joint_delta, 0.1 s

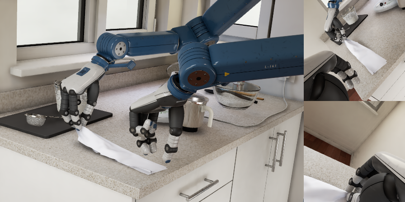R joints -16 45 17 94 43 -51 7, 573 -699 69, 1 0 -100, 97 -24 2, 0, tips 21 59 176, 33 75 178, 8 76 177, -15 60 82, -31 58 74. L joints 61 -11 -81 44 93 -58 -62, 688 -319 110, 0 0 -100, 26 97 0, 45, tips 22 -33 177, 34 -99 178, 9 -100 178, -14 -58 94, -30 -56 84. Torso joints 671. Camera 1674 309 532, -81 -54 -24, -57 82 8

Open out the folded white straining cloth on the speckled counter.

R501500500500500500500501t500504499i499497499m500499500r501500500l500500500 L500500500500500500500499t500500500i500500500m500500500r500500500l500500500
